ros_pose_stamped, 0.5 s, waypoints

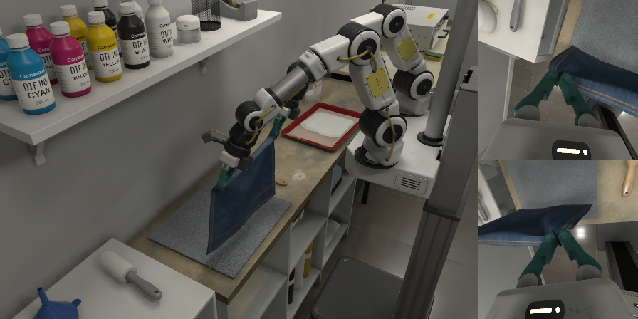R 368 248 317, 24 33 -91, 7 -94 -32, 2. L 358 553 317, 25 32 -91, 7 -95 -31, 2. Camera -163 1255 961, 46 -69 -55, -84 -54 -3
right_pose: {position: {x: 0.3680, y: 0.2480, z: 0.3175}, orientation: {x: -0.978, y: -0.016, z: -0.124, w: 0.166}}
right_gripper: {position: 0.0022}
left_pose: {position: {x: 0.3575, y: 0.5526, z: 0.3173}, orientation: {x: -0.978, y: -0.014, z: -0.131, w: 0.162}}
left_gripper: {position: 0.0016}

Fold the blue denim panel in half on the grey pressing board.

right_pose: {position: {x: 0.4358, y: 0.2502, z: 0.2866}, orientation: {x: -0.978, y: -0.016, z: -0.138, w: 0.155}}
right_gripper: {position: 0.0044}
left_pose: {position: {x: 0.4252, y: 0.5557, z: 0.2871}, orientation: {x: -0.978, y: -0.013, z: -0.146, w: 0.148}}
left_gripper: {position: 0.0005}
